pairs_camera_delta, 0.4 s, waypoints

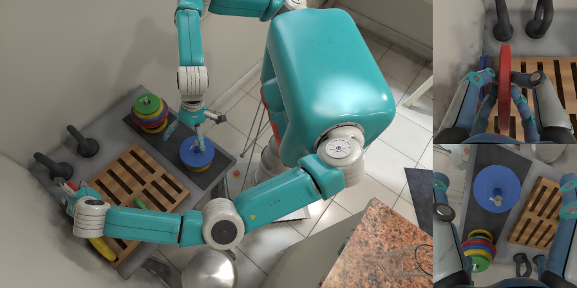R -75 -42 825, -8 53 84, -91 30 -28, 126, tips 0 -86 115, 86 0 115, 0 86 115, -86 0 115. L -392 150 761, -55 -7 83, 9 -100 -2, 17, tips 0 15 123, 15 0 123, 0 -16 123, -16 0 123. Base. Camera 1670, 2 -47 -88

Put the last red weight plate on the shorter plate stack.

R: position x=-19 y=+2 z=-12 rotation rx=-13.6 ry=-10.8 rz=+5.4 thumb thumb_x=+0 thumb_y=+1 thumb_z=+0 index index_x=+0 index_y=+0 index_z=+0 middle middle_x=+0 middle_y=-1 middle_z=+0 ring ring_x=+1 ring_y=+0 ring_z=+1 | L: position x=+6 y=-39 z=-64 rotation rx=+0.2 ry=-0.3 rz=+0.2 grip=-15 thumb thumb_x=+0 thumb_y=-24 thumb_z=-16 index index_x=-34 index_y=+0 index_z=-26 middle middle_x=+0 middle_y=+32 middle_z=-25 ring ring_x=+33 ring_y=+0 ring_z=-25 | base forward=+0 left=+0 turn_left=+0.0
